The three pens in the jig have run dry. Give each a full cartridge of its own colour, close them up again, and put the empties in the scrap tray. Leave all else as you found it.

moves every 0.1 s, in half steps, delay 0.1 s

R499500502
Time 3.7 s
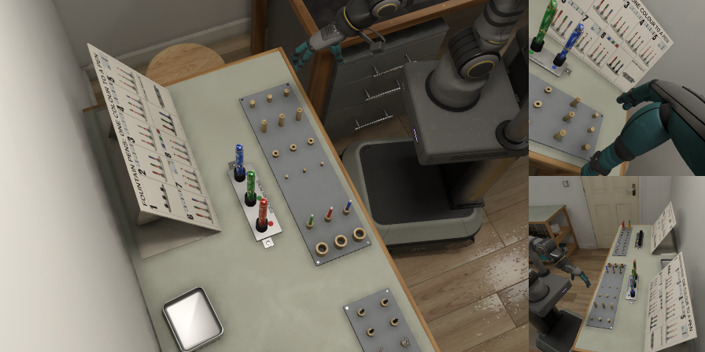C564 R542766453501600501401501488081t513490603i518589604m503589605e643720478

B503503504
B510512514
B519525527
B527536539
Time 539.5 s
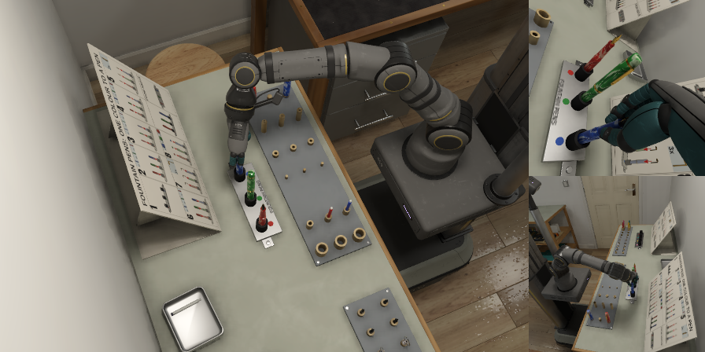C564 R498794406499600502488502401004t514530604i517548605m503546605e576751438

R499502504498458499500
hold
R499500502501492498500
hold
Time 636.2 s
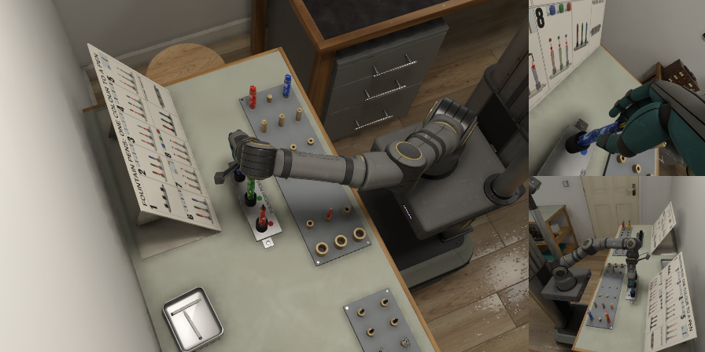C564 R497794405500600501474500596023t513522605i518559605m503556605e582768390

R499500502i500498500
R502502501499486498500i500499500
R504502499499468498500
R504502499499440498500
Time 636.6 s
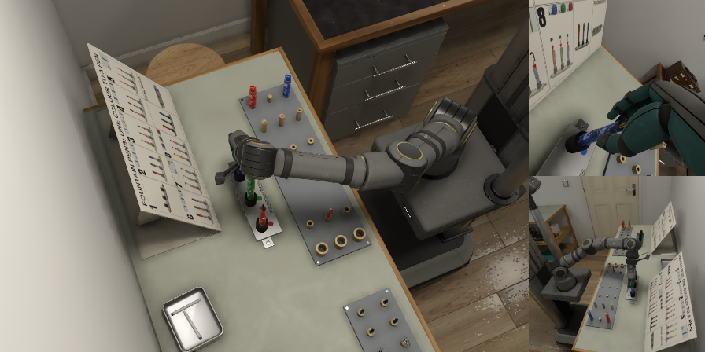C564 R497794405501600500470500596021t513522605i518556605m503556605e583768389

R504500499498412499500
R502500501498392499500
R501502502500382500500
R501502502500378500500e563406555
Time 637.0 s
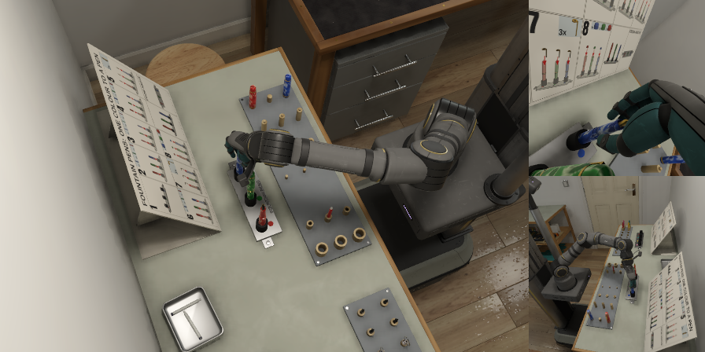C564 R498794405502600499431502572021t513522605i518556605m503556605e593761387

R499502502500378500500
R500500500499378502500
R500500500499376502500
R502496501499376502500
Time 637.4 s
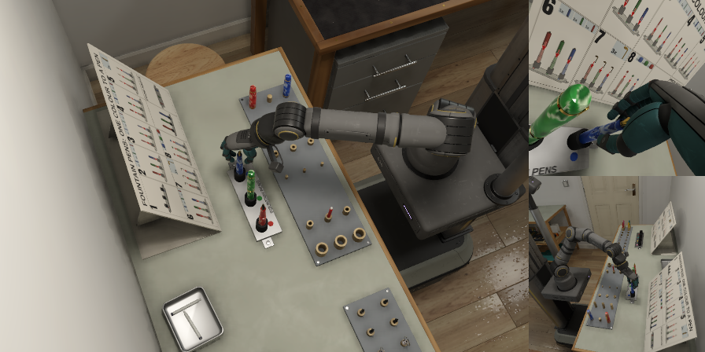C564 R498795406503600501401503514021t513522605i518556605m503556605e601746397

R499492502499376504500
R499490504497376503500e447496572
R497492503498374501500
R497494503498374501500
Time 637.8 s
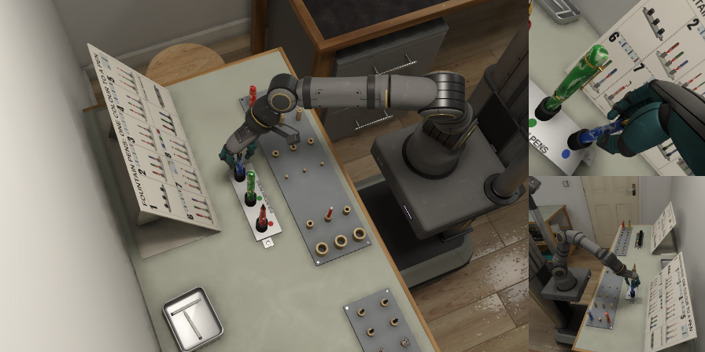C564 R498795406502600503413503450021t513522605i518556605m503556605e597739414

R497498503496374501500
R499500504496374499500
R499500504496374499500
R501502504497386497500
